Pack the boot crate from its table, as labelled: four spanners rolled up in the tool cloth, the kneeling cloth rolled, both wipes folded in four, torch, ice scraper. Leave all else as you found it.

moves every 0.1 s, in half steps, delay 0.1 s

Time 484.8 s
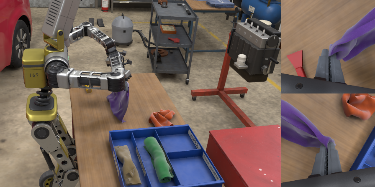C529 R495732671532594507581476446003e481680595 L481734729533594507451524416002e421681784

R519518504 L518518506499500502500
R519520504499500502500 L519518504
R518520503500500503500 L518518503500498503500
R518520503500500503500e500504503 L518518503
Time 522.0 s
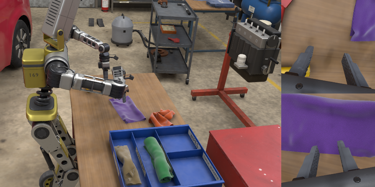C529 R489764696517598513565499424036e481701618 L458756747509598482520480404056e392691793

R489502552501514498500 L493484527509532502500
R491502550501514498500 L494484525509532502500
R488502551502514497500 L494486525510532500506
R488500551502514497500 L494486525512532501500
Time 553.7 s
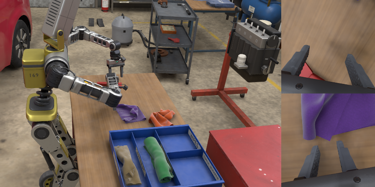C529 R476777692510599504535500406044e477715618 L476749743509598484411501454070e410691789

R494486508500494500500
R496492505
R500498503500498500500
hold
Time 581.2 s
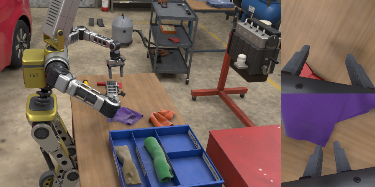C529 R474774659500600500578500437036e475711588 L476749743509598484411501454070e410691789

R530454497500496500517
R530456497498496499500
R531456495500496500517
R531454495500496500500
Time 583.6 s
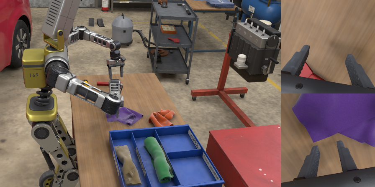C529 R477774659500600500600500510034e477707588 L476749743509598484411501454070e410691789

hold
hold
R498500499
hold
hold
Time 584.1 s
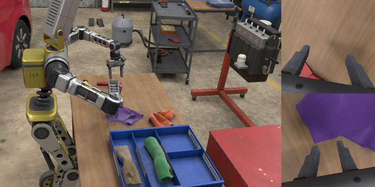C529 R477775659500600500599500515034e476708588 L476749743509598484411501454070e410691789

R499506502
R496510502500498500503
R495514504
R496514502500498500495e501500506
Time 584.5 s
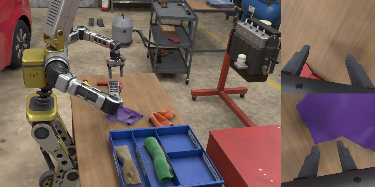C529 R476776659500600500599500516037e476709589 L476749743509598484411501454070e410691789

R496514502500498500500
R496512502500498500500
R496514502499498502500
R496512502500498500500
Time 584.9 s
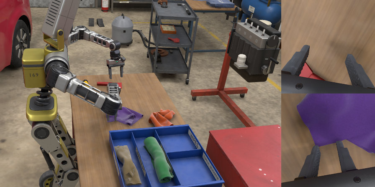C529 R475779660500600500598500517032e476709589 L476749743509598484411501454070e410691789

R497508500500498500500
hold
R500500500
hold
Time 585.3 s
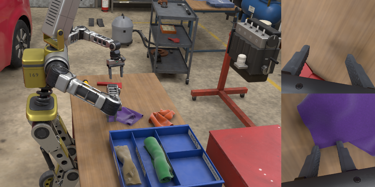C529 R475781660500600500598500518032e476710590 L476749743509598484411501454070e410691789

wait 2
R500504500
R500506500
R500506500
R502504501500500500495
R504506501
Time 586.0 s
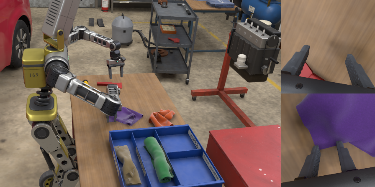C529 R475782660500600500598500518032e476711590 L476749743509598484411501454070e410691789

R506506502500500500491
R507506500
R507506500500500500496
R508506499
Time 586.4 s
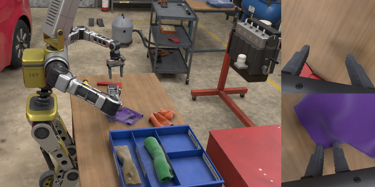C529 R475782661500600500598500519019e476711591 L476749743509598484411501454070e410691789

R508504499500500500494
R508504499
R507506500500500500497
R507504500
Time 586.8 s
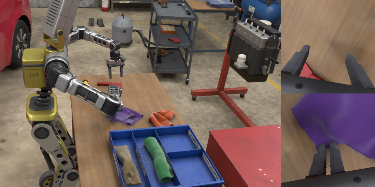C529 R477782661500600500598500519009e476711590 L476749743509598484411501454070e410691789

R507504500498500499495
R507506500
hold
hold
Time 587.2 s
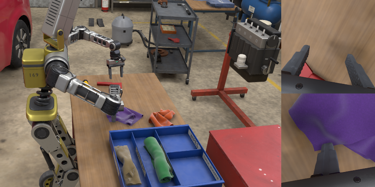C529 R478782661500600500598500519000e476710591 L476749743509598484411501454070e410691789

R501504498
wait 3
R501492498499502502500
R500480497499504502514
R497476500500512500507
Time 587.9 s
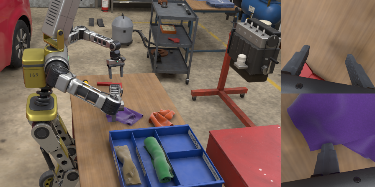C529 R478781661500600500598501518000e476710591 L476749743509598484411501454070e410691789

R495482504500522500497
R495490504500530500500
R493492502500532500506
R493492502500532500500
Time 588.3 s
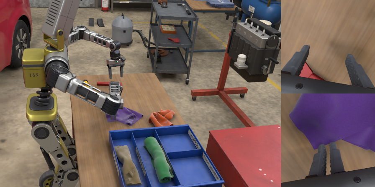C529 R477778661500600500600500501015e476710591 L476749743509598484411501454070e410691789

R493492502500534500505
R493492502500534500500
R496492502500532500504
R496492502500532500500
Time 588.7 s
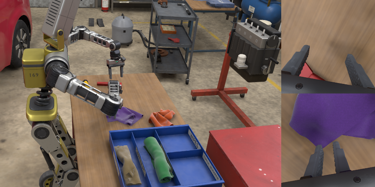C529 R476776662500600500597500476024e476711591 L476749743509598484411501454070e410691789

R495492504500534500505
R492492504500534500500
R493492502500532500503
R494494501500532500500
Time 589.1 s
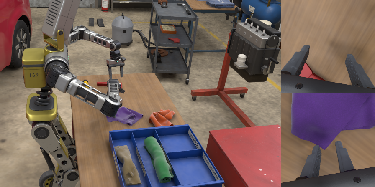C529 R475774662500600500588500453032e476712591 L476749743509598484411501454070e410691789

R494496501500532500500e502500501
R493498502500534500500
R493498502500534500504
R493500500500532500500
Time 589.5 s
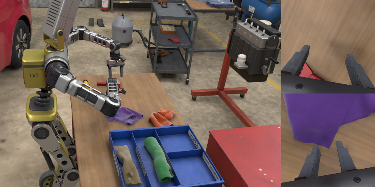C529 R473773663500600500574500433036e476712591 L476749743509598484411501454070e410691789

R494500501500532500500
R493500502500534500500
R493500502500534500504
R493500502500532500500
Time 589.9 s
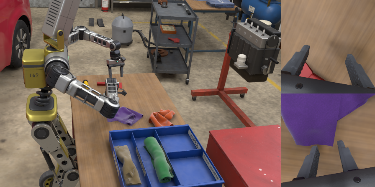C529 R472773663500600500556500417040e475714591 L476749743509598484411501454070e410691789

R495500504500532500500
R493500502500532500500
R492500501500530500500
R496500499500520500500
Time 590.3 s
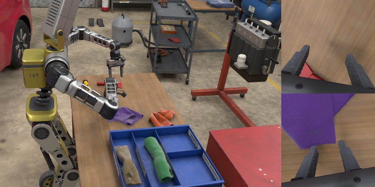C529 R471773664500600500534500406040e474717592 L476749743509598484411501454070e410691789

R500500500500508500505
hold
hold
R500500500500498500497
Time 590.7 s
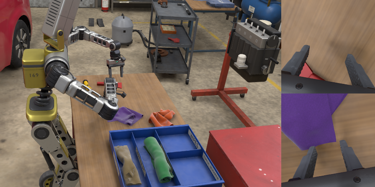C529 R470773664500600500528500404045e474717592 L476749743509598484411501454070e410691789

hold
hold
R499508502500502500500
R499514502500504500500
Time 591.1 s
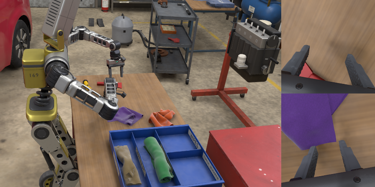C529 R470773664500600500529500404042e474717592 L476749743509598484411501454070e410691789

R496518502500504500500
R495516504500504500503
R496516505500504500500
R496516505500504500500
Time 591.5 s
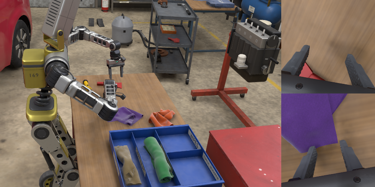C529 R469777664500600500526500403045e473719592 L476749743509598484411501454070e410691789

R496518505e500502507
R495518504500504500500
R498516503
R495516504500504500504
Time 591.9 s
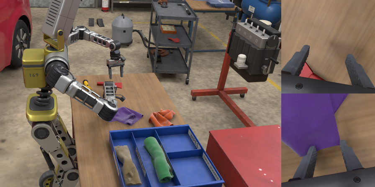C529 R469780665500600500523500403045e473720593 L476749743509598484411501454070e410691789

R498510503
hold
R500500500500500500496
hold
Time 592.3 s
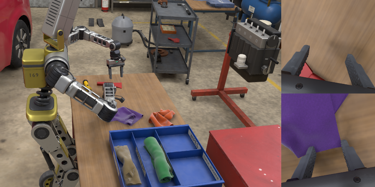C529 R468782666500600500522500402049e472721594 L476749743509598484411501454070e410691789

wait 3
R501502498
R501504498500500500504
R500508500
R500508500500500500496
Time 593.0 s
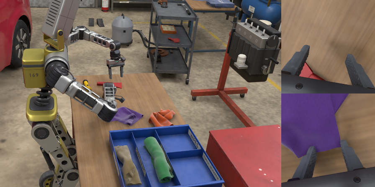C529 R468782666500600500522500402049e472721594 L476749743509598484411501454070e410691789

hold
hold
R498508499497500500495
R499508502
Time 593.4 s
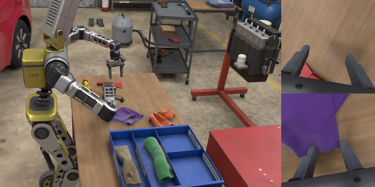C529 R468782666500600500522500402045e472722594 L476749743509598484411501454070e410691789

R498506503499500502494
R496506505
R496506505500500500496
R497508508
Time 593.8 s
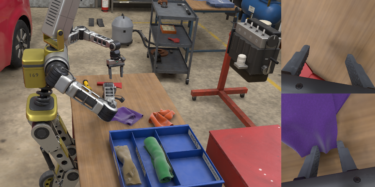C529 R468782666500600500522500402034e472722595 L476749743509598484411501454070e410691789

R497506508499500502494
hold
R496508505499500502496
R497506508
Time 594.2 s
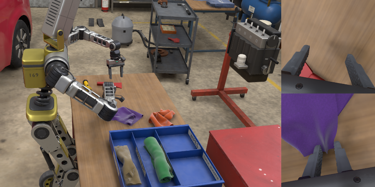C529 R468782668500600500522500402024e472722596 L476749743509598484411501454070e410691789

R497506508500500500494
hold
R496508505500500500496
R497508508
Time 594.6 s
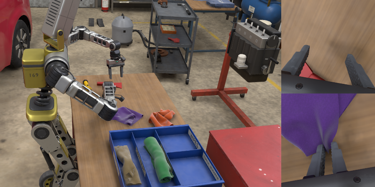C529 R468782669500600500522500402014e472722597 L476749743509598484411501454070e410691789

R497506508499500502497
R497506508
hold
R496508505
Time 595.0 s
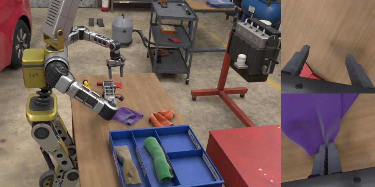C529 R468782670500600500522500402003e473723599 L476749743509598484411501454070e410691789

hold
R498506503
hold
hold
hold
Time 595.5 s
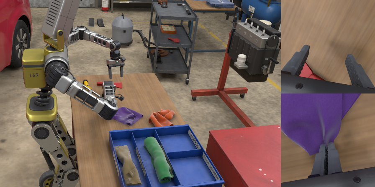C529 R467782671500600500521500402003e473723599 L476749743509598484411501454070e410691789

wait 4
R497504500500498500500
R500496500500496500500
R502486497500494500495
R505478496500494500500
R505476496500492500500
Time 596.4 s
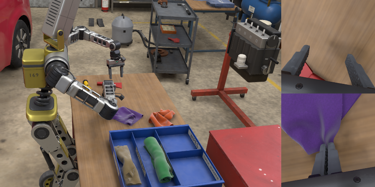C529 R468780670500600500524500403002e473722599 L476749743509598484411501454070e410691789

R508478496500490500500
R514482495500488500500
R519484491500486500500
R522486491500484500500
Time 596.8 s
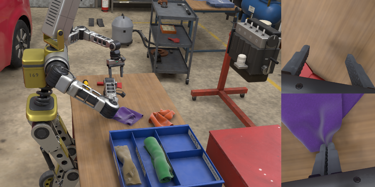C529 R470776669500600500532500405002e474719598 L476749743509598484411501454070e410691789

R520488493500482500500
R522488494500484500500
R522488494500484500500
R520488493500484500500
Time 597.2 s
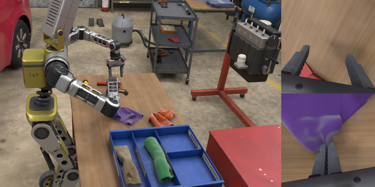C529 R474773668500600500543500410002e475716596 L476749743509598484411501454070e410691789

R520488493500484500500
R520488493500482500500
R520492493500482500500
R523498492500482500500
